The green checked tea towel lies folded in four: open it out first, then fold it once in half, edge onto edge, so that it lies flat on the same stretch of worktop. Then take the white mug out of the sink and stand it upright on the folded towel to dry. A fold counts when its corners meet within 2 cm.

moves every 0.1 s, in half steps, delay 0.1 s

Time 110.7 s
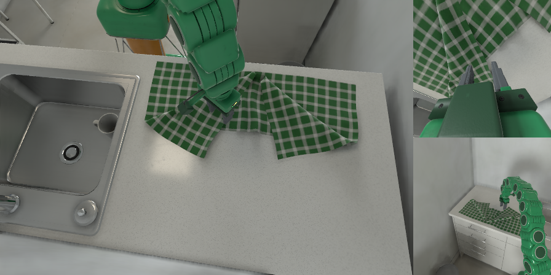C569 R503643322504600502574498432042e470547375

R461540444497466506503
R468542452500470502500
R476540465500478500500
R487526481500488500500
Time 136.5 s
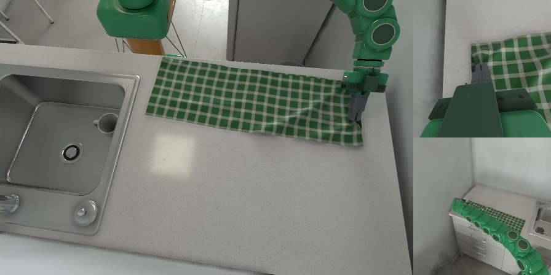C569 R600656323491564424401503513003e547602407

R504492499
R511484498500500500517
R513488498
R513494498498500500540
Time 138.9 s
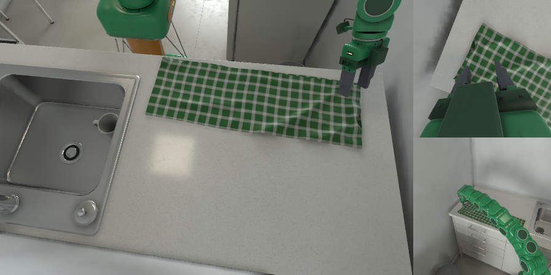C569 R594639338512589456412489454062e530567405

R484494511519472509500
R482494511519474509500
R481496513518474511505
R482496511518472511500
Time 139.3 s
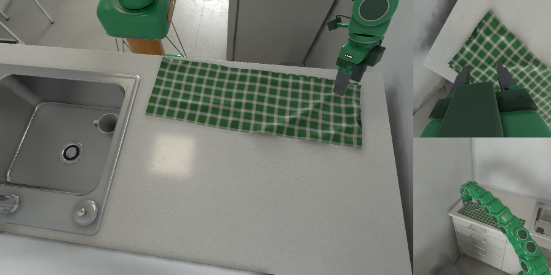C569 R590638341513595472424491435067e527565399

R479500513520472512500
R480498511521474510500
R482498509517476509503
R484500507513482508500
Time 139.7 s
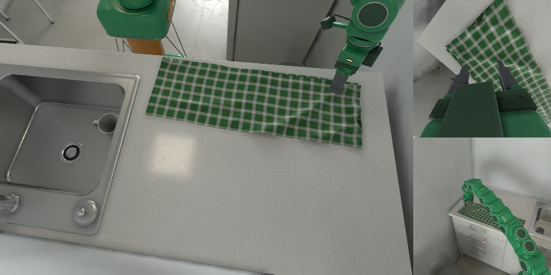C569 R586637343510599488440496420070e525567393

R491498506509490504500
R495502503504496503500
R500502500
hold
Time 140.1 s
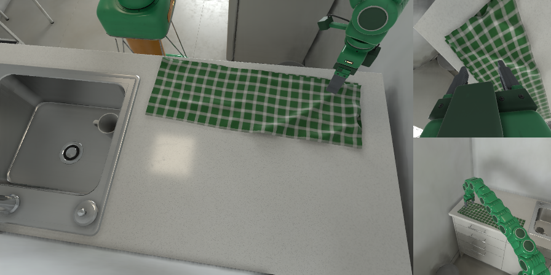C569 R584637344508599493446499416070e524569389

hold
hold
R481500507502506500497
R459500513502512500493
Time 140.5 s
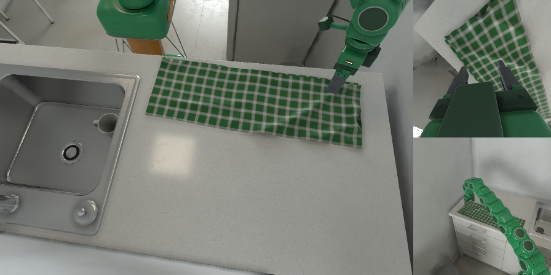C569 R584637344507600494446499416069e525570389

R444498518502516500500
R433498525502520500500
R424498527502522502495
R418500528504524503500
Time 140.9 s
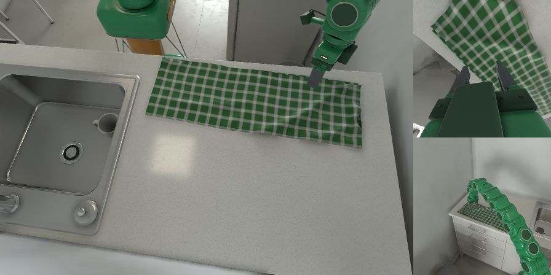C569 R571638349507600494435500424058e516556395

R412498529504528503496
R405500532504530503500
R403500531504530503495e447458535
R401498533506530503500e447460535
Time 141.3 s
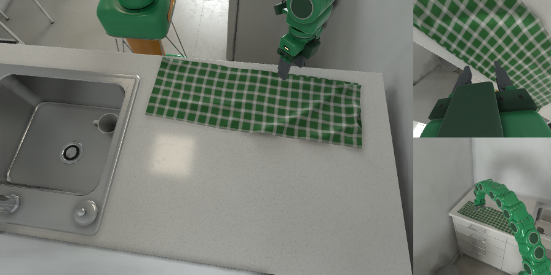C569 R551638356506600494421501439049e504545402

R401500531506530503495
R403500533506530503500
R401502531503532505495
R401498531503532505500
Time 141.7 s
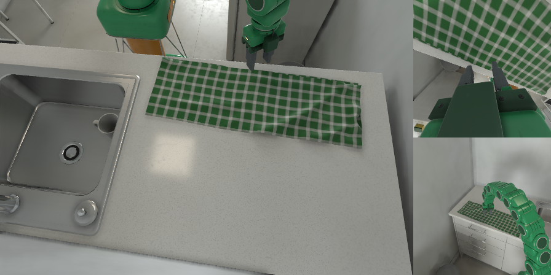C569 R529639363504600496409502459039e491536409

R401500533506530503495
R401500533506530503500
R401502531504530503496
R399504531504530503500
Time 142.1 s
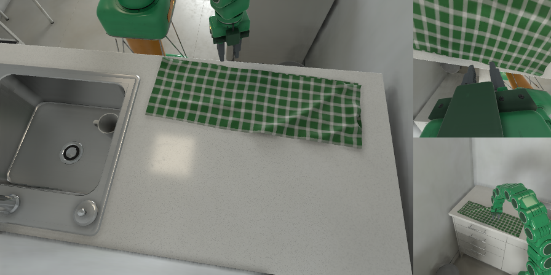C569 R508639370502600498402501481030e478530416

R401508531503528505497
R404516528503526505500
R406526526504524503500
R413536523504520503500
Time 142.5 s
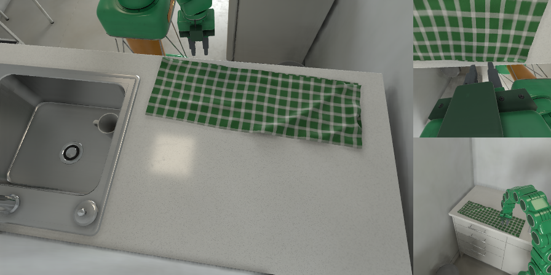C569 R486642377501600499400501502027e466527421

R421542521502516502500
R439536513500512502500
R457526511
R479514502500502502500
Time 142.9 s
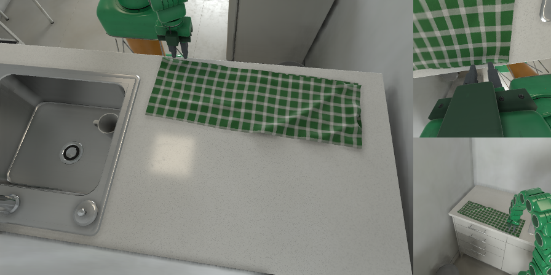C569 R471651382500600500401500512027e457529421

R494504499
hold
R500498500
R498500500
R486510500
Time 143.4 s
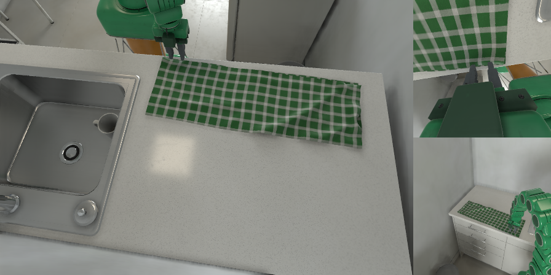C569 R469652382500600500401500513027e456530420

R475522502
R477526504
R485524505
R493522505
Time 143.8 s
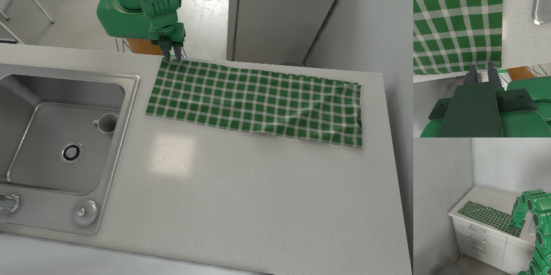C569 R466656382500600500401500513027e454532418

R499518504
R499510504
R500502502500502500497
R500502500500502500496
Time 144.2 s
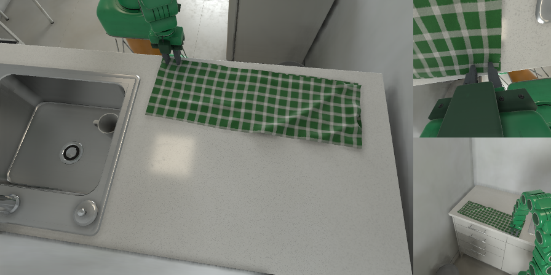C569 R465659383500600500401500513027e454534417

R500502500500500500490
R500502500500500500503
hold
hold
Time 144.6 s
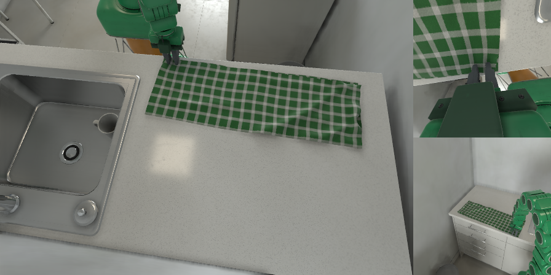C569 R465659383500600500401500513022e454534417

hold
R500498500
R500480500
R496458497
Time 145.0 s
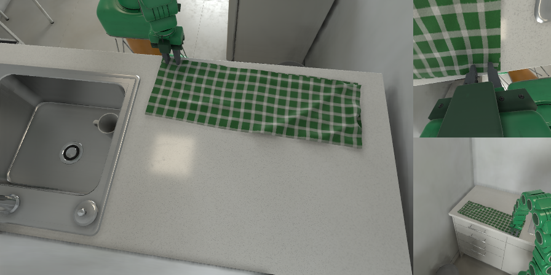C569 R465659383499600500401500514026e454534417

R483440483
R469434470
R465444469
R471458470
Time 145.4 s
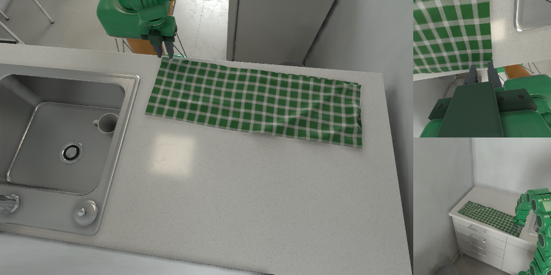C569 R460646379500600500401500514026e449527421

R482478485
R493494495
hold
hold
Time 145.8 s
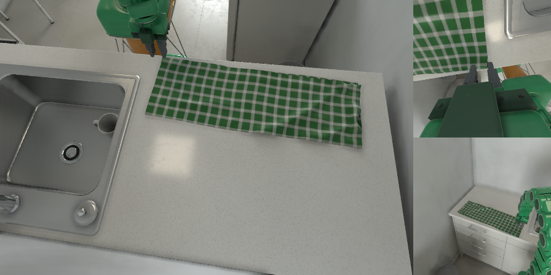C569 R457642376500600500401500514026e445524421

R493498493500492500506
R482494485498482500518
R474490477496474497500
R466488472496468497512
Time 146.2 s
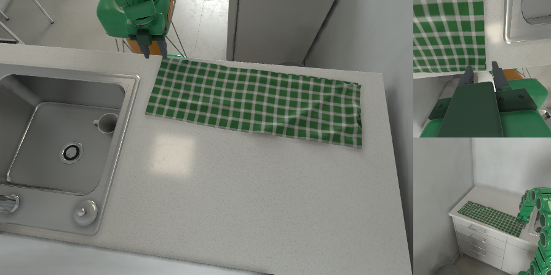C569 R455641374500600499400500504044e443524420

R463488469496466497500
R463488467496464497511
R463488467496462499500
R461488467496462499510
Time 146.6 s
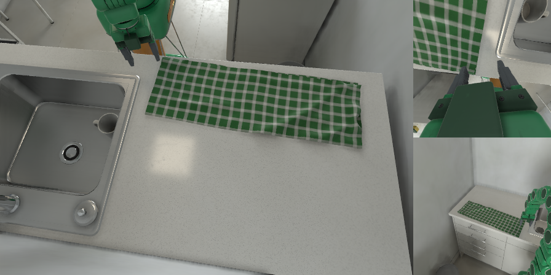C569 R447638367503600497403503478068e431523416

R461488467496464497500
R459490468496464497508
R457494470496464499500
R457494468496464499506
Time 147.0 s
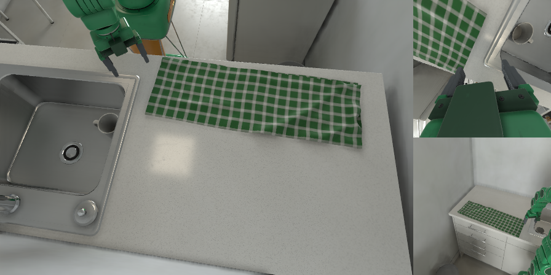C569 R438636360507600496413504451086e418524412

R455494466496464497500
R453494465494464497500
R451498467494464499500
R449500469496464499500
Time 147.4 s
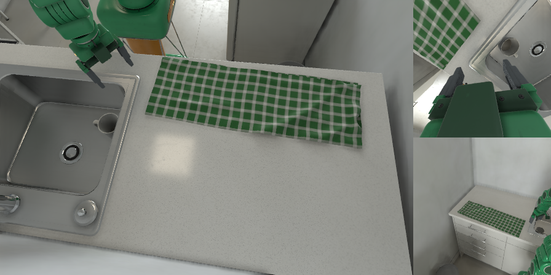C569 R428635352510599495430504429092e404527408

R447502468496462497500
R447504466496464497500
R447508466496464499500
R447516468496464499500
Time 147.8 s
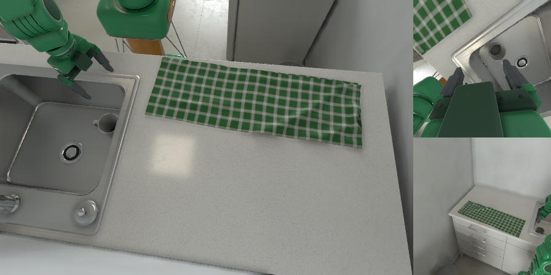C569 R417636345514599496453503412092e390533404

R449526465494464499500
R453542465496464499500
R464568471496468499500
R476590475496478499500
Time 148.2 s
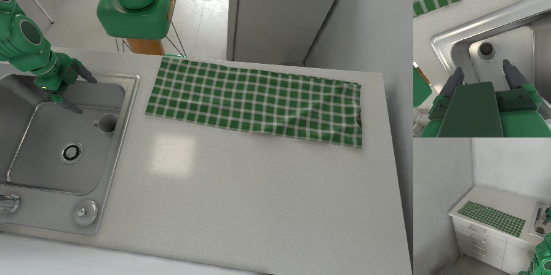C569 R406643338517599498479502402092e381542398

R493600484498488502500
R507596493498496502500
R511578498
R510558500
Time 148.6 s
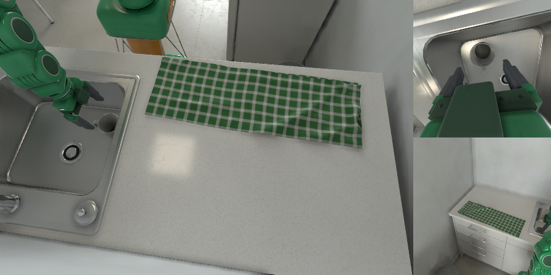C569 R405664335517599498487500401092e378555390

R506532501
hold
hold
hold
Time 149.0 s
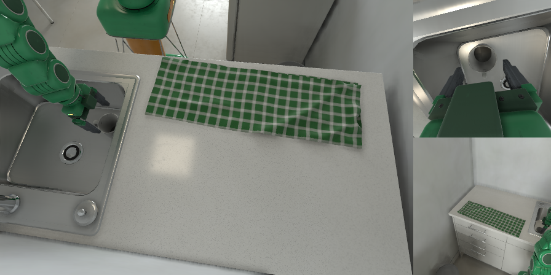C569 R405670335517599498487500401092e378560387

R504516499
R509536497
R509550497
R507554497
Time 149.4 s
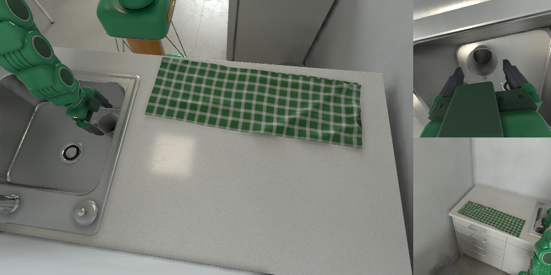C569 R407675335517599498487500401092e379562385

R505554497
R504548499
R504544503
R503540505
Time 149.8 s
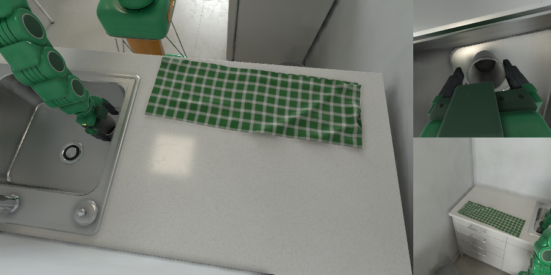C569 R407685334517599496486499401092e380569380

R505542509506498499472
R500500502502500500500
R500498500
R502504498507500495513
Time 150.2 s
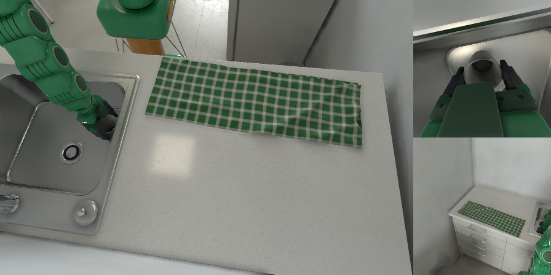C569 R407685333514599490487492401080e381567381

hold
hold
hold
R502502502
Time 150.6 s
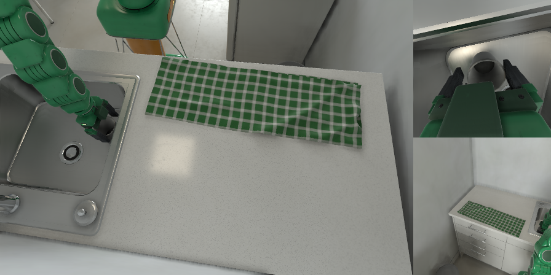C569 R407685333516598493487495401093e380568381

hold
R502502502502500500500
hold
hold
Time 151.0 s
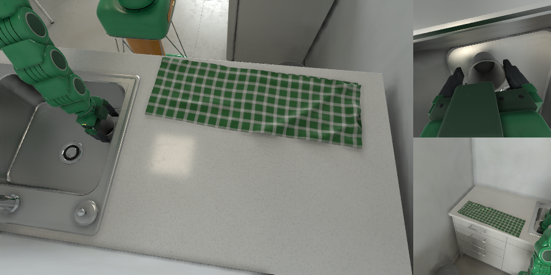C569 R407685333515599493487495401093e380568380

R502494502
R502488502
R499484504504500499500
R499482506
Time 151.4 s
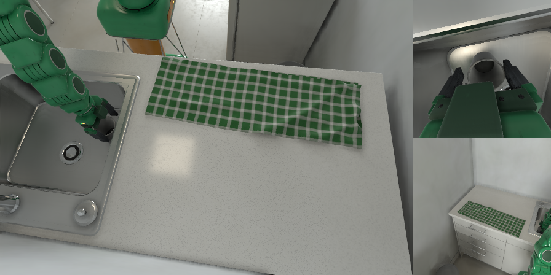C569 R407684333516599494487496401093e380568381

R499482506507500497500
R499484506509500497500
R499490504
hold
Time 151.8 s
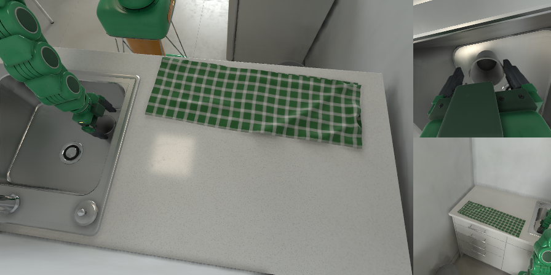C569 R407680335517598499487501401093e379567382

hold
R493500495
R487504492
R489508492
R493514495
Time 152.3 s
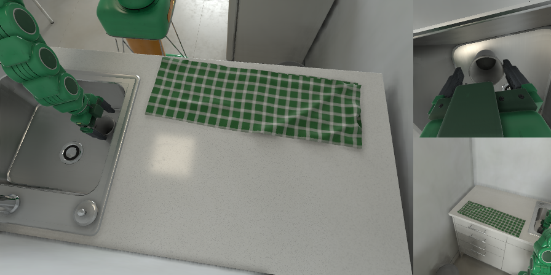C569 R405681334517598499487501401093e379567381

R496520497
R500522500
R502524500
R502526500
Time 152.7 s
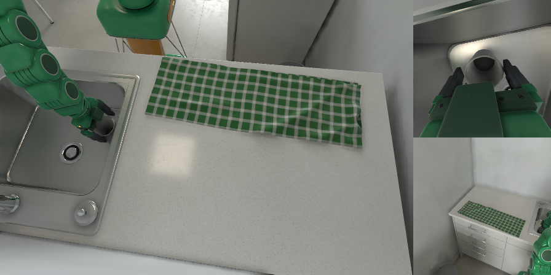C569 R405685333517598499486501401093e379570380

R502526502
R500522502
R500512500
hold
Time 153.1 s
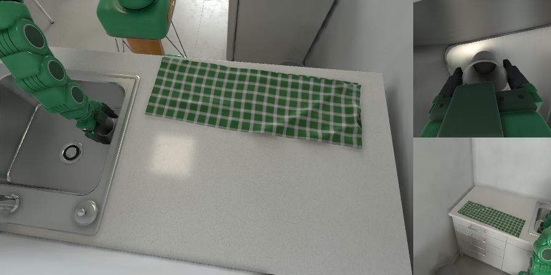C569 R405690333517598499487501401093e379574378

hold
hold
R500500500500500500472
hold
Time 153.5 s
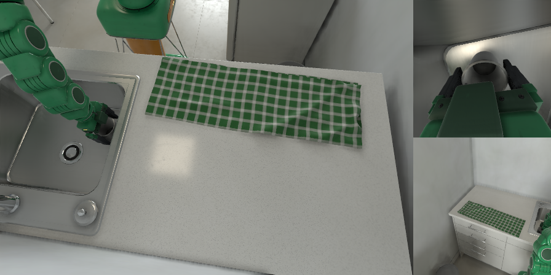C569 R405690333517598499486501401093e379574377

hold
hold
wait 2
R500478500
R498454500
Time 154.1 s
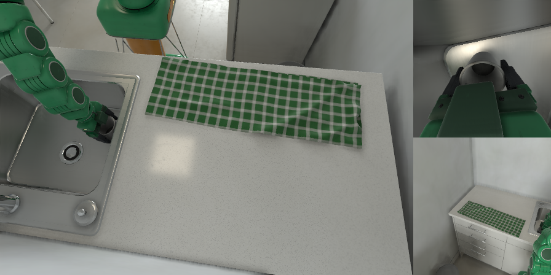C569 R405691333517599499486501401082e379574377

R496428499
R494410501
R492398501
R490392500
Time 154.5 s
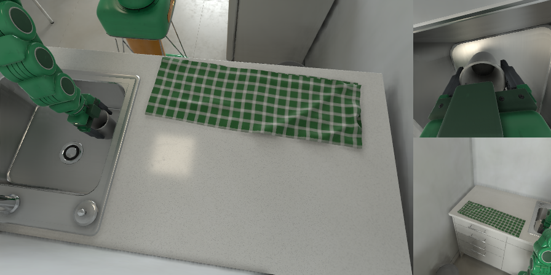C569 R404676333517599498486501401082e379565383

R490392498
R490390500
R490390500
R500394500
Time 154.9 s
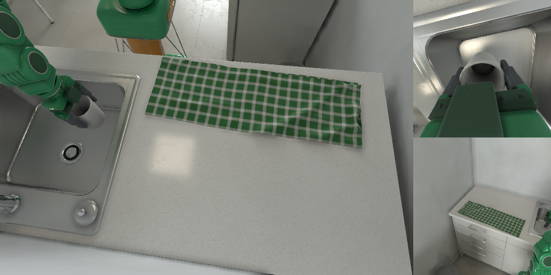C569 R402653333517599498486501401082e378551391

R524404504
R554422506
R583456511
R602482510
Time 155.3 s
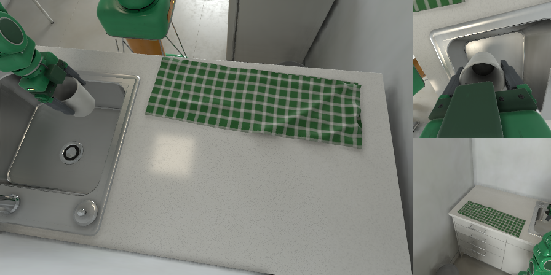C569 R407633334517599498486501401082e383540396

R610496511
R609498513
R609498513
R610498511
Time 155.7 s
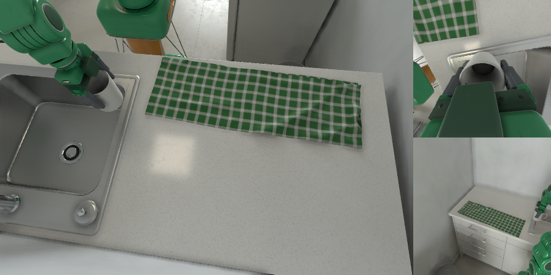C569 R429631336516599499487501401082e397536395

R610500511
R609500513
R609500513
R609500513
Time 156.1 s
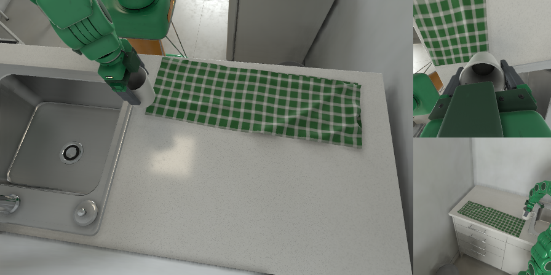C569 R453631339516599499486501401082e413534393

R611500514
R611500514
R610502511
R610502511
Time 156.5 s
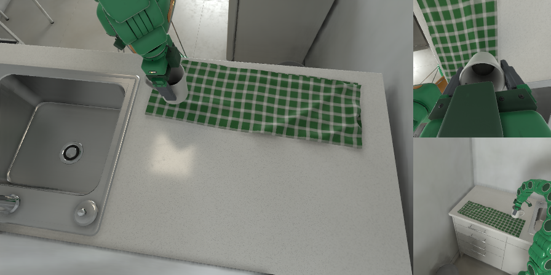C569 R476631341516599499486501401082e431533392

R611500514
R611498514498500498500
R608500511
R604506510
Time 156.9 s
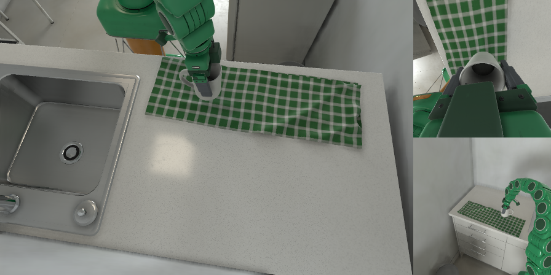C569 R500632344516599499487501401082e450534391

R586526509
R564542507
R536546504
R514544502500500498500
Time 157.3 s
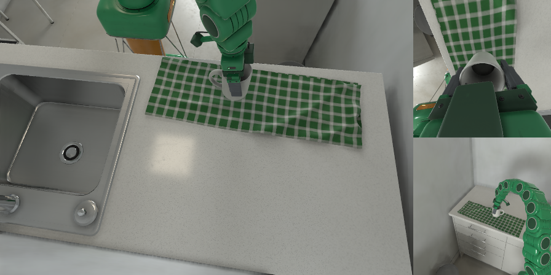C569 R518638346517599499487501401082e466538390

R504526501
hold
hold
R500504500
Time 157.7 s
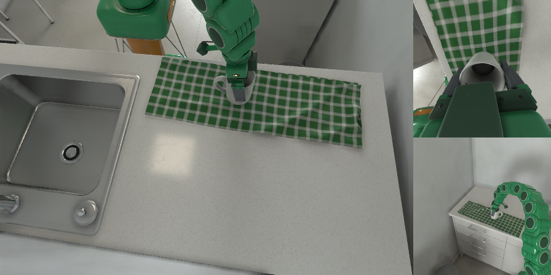C569 R520644346518598499487501401082e467542389

R500512500
R500514502
R498512502
hold
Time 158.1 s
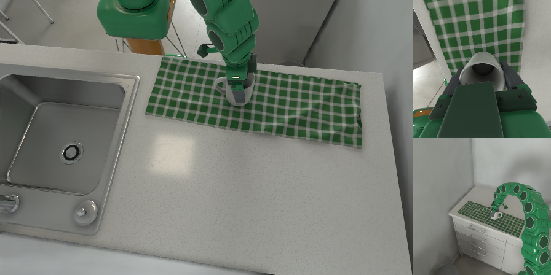C569 R520646346518598499487501401082e468543388

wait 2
R500498500
hold
R500500500
R500502500
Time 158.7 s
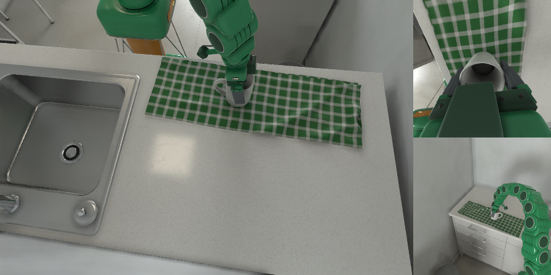C569 R520647346517598499487501401082e468543388

R500502500
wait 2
R500500500
R500504500
hold
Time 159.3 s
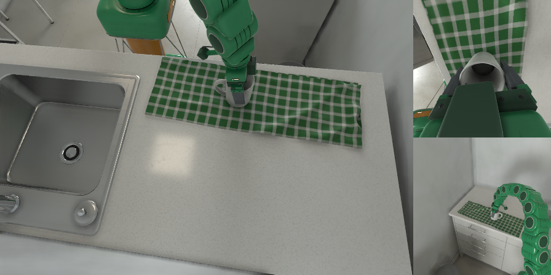C569 R520648346517598499486501401082e468544388

hold
R500504500500500500512
hold
hold
hold
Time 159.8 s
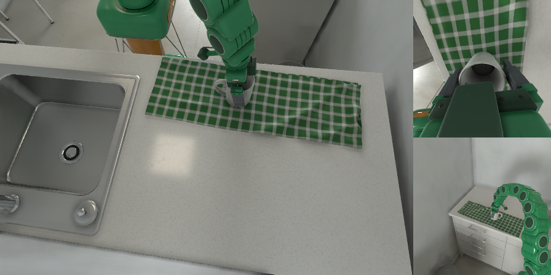C569 R520649346517598499486501401094e468544387

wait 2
R500478500
R500458500
R500446500
R498440500
